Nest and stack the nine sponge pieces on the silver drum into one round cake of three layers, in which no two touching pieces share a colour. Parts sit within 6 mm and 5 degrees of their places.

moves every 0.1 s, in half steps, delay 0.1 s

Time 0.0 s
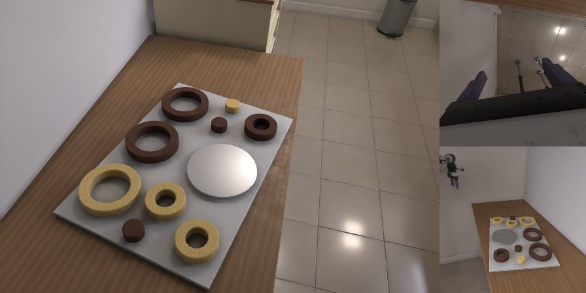C546 R555613260500600500490500600110e631581218

hold
B503498497
B510493490
B519486480
B529479470
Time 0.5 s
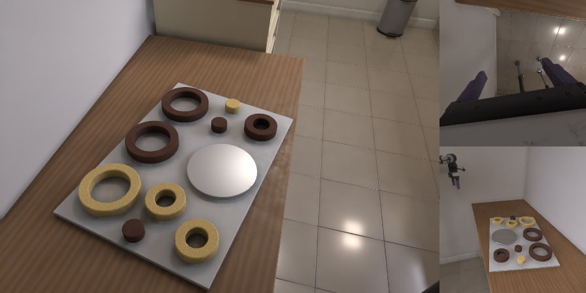C546 R552612264499600500492500600110e628581220

B537472461
B543467454
B548463449
B551461446
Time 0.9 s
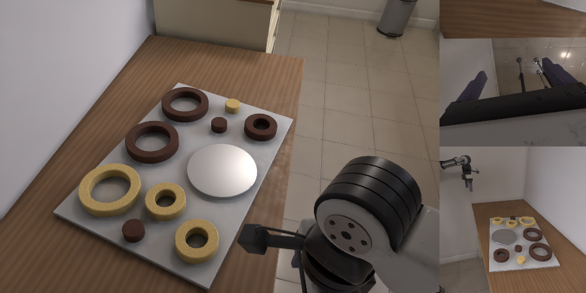C546 R530613295500600500504500600110e603581239

B552460444
B551460445
B549462447
B545466452
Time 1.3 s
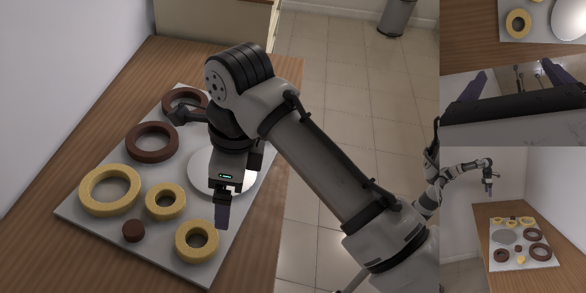C546 R506613340500600500521500598110e570581273

B539471458
B532476466
B523482475
B514490485
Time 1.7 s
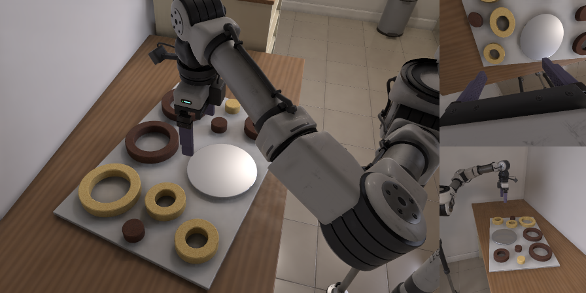C546 R495613375500600500532500595110e548581303

hold
hold
hold
hold
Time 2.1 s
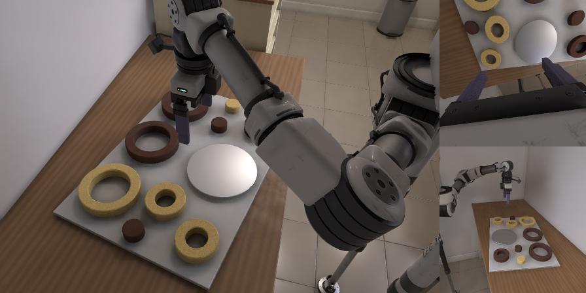C546 R494612379500600500533500594110e544581310

hold
hold
hold
R495508508500500500460e498494504
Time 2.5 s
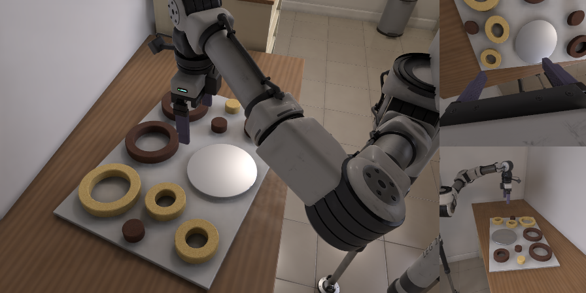C546 R494613379500600500534500594110e544581309

R487518517500500500460e495486510
R475536532500500500460e484482520
R465552546500500500461e467496530
R460562556
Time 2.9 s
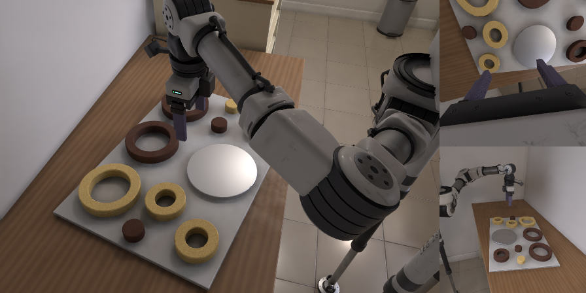C546 R489620386500600500533500594076e540578314

R457566560
R454566559
R453568560
R454568562e452528551
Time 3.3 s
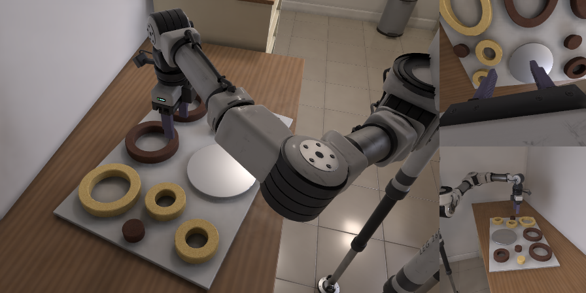C546 R480632397500600500534500594066e531583321

R454570562e454528555
R454570562e456532558
R454572562e457544560
R453570560e460554560
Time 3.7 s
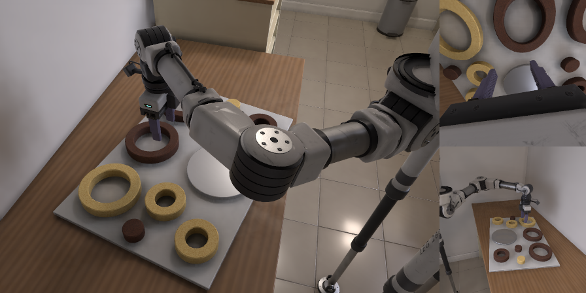C546 R470647410500600500534500594066e521590333

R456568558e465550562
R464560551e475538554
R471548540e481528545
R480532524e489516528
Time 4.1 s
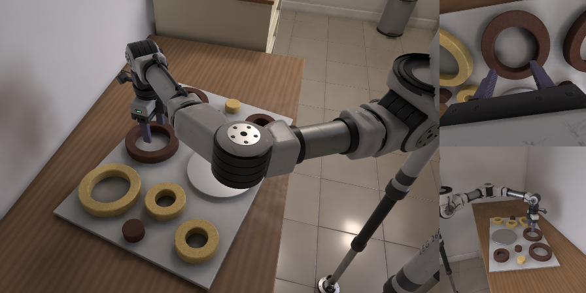C546 R462661421500600500534500594066e513600346

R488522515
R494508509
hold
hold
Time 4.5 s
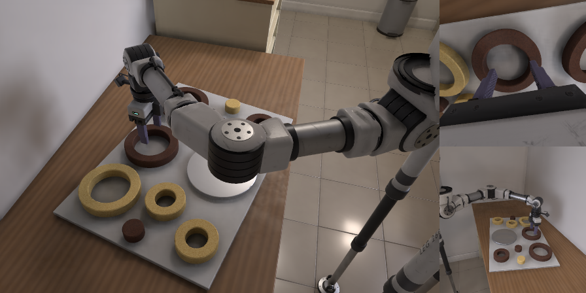C546 R459665424500600500534500594066e512602351

hold
hold
R500502488
R501502476
R501508464
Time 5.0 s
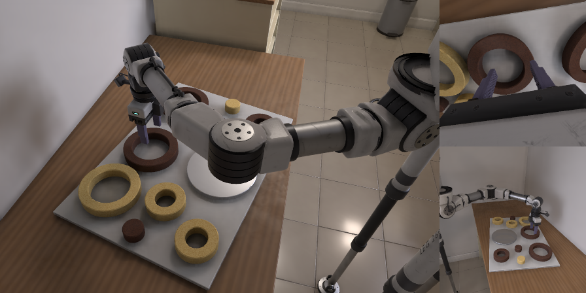C546 R459665424500600500534500594066e512602350

R501516464
R501528476
R501532490
R499528498
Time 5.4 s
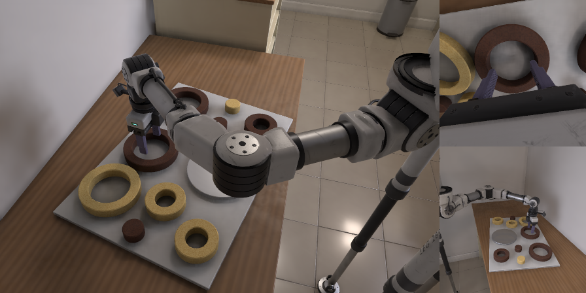C546 R460668417500600500534500594066e514604345

R500520500500500500516
hold
hold
R500500500
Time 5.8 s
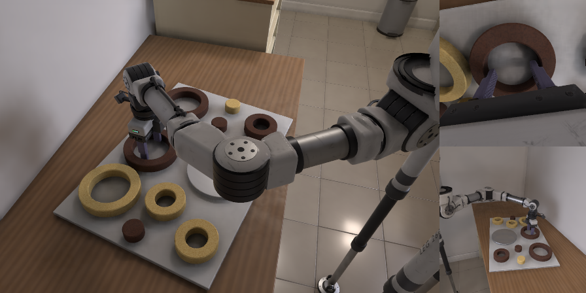C546 R460672417500600500534500594066e514607345

Re500492500
hold
hold
hold
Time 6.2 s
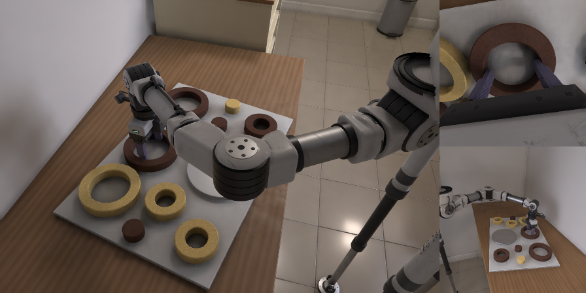C546 R460672417500600500534500594080e514606345

R500494500500500500507
R500484500
R508462497
R524444492
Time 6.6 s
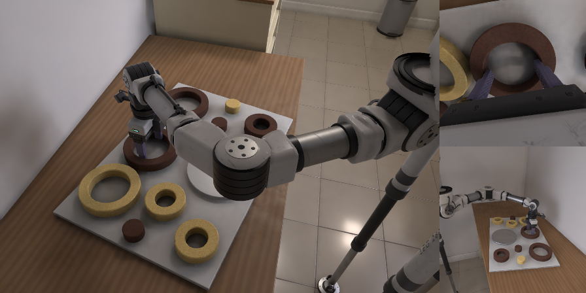C546 R460671417500600500534500594081e514605344

R552436484e519462459
R575438477e529460444
R592450470e535470438
R599466466e540480435
